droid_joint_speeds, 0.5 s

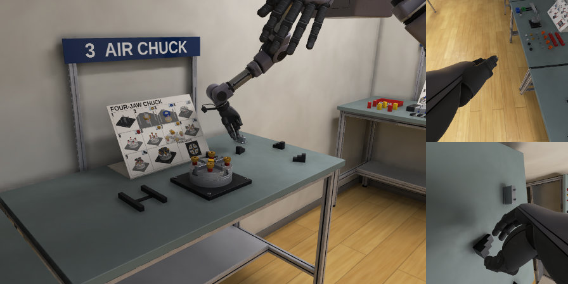R joints -24 36 78 40 -85 115, 101 -509 929, -9 56 -82, -69 -63 -36, 40, tips 15 19 124, 23 74 125, 5 75 125, -11 40 66, -27 38 60. L joints 21 46 134 57 -113 81, 447 331 1402, -6 -50 -87, -78 -52 35, 29, tips 55 -104 74, 30 -143 97, 5 -154 102, -20 -144 98, -44 -120 88. Torso joints 768. Base. Camera 879 924 1410, -40 -86 -30, -91 42 1

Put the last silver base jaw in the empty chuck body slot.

[-0.08, 0.06, -0.39, -0.15, 0.25, 1.01, 0.58, 0.000, 0.000, 0.000, 0.000, 0.000, 0.000, 0.000, 0.000, 0.000, 0.000, 0.000, 0.000, 0.000, 0.000, 0.000, 0.00, 0.00, 0.00, 0.00, 0.00, 0.00, 0.70, 0.000, 0.000, 0.000, 0.000, 0.000, 0.000, 0.000, 0.000, 0.000, 0.000, 0.000, 0.000, 0.000, 0.000, 0.000, 0.000, 0.000, 0.000, 0.000]
